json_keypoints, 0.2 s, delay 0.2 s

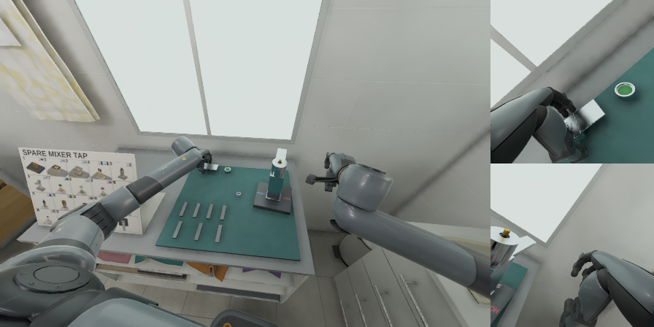R 550 -146 218, 34 -3 -94, 93 -10 34, 26, tips 17 17 108, 27 75 109, 6 43 75, -13 40 67. L 667 374 28, 0 0 -100, -100 -9 0, 62, tips 17 -7 123, 27 -86 124, 6 -86 125, -13 -40 67. Base. Head 15 43. Camera 131 21 606, 71 19 -68, 26 -97 0
{"right": {"points": [508.8, -142.0, 330.6, 528.5, -143.5, 210.1, 571.0, -148.2, 225.7], "thumb": [17.1, 17.3, 107.7], "index": [26.6, 75.2, 108.8], "middle": [5.6, 43.5, 74.9], "ring": [-13.1, 40.0, 66.7]}, "left": {"points": [666.9, 373.6, 148.4, 626.5, 369.9, 28.2, 708.4, 377.1, 28.6], "thumb": [17.2, -7.2, 123.3], "index": [27.1, -85.7, 124.5], "middle": [5.6, -86.2, 124.7], "ring": [-13.1, -39.8, 66.9]}, "base": [0.0, 0.0, 0.000], "head": [0.258, 0.743]}

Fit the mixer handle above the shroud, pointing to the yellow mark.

{"right": {"points": [508.8, -141.9, 330.6, 528.6, -143.5, 210.1, 571.0, -148.1, 225.7], "thumb": [17.0, 17.5, 107.7], "index": [26.6, 75.8, 109.4], "middle": [5.6, 44.0, 74.3], "ring": [-13.1, 40.0, 66.8]}, "left": {"points": [666.8, 373.8, 147.6, 632.1, 370.6, 27.5, 702.8, 376.8, 27.8], "thumb": [17.2, -13.2, 123.4], "index": [26.1, -79.7, 124.5], "middle": [5.6, -81.2, 124.7], "ring": [-13.1, -39.8, 67.0]}}
